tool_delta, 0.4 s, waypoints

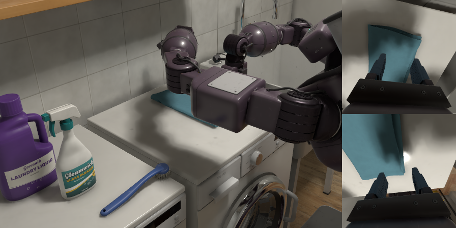R 208 603 1296, -2 100 0, 71 1 70, 59. L 4 593 1443, -15 98 15, 72 0 70, 59. Camera 1544, -2 47 88, 100 4 0

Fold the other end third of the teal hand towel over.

R497584458499500500527 L452422447500500500527
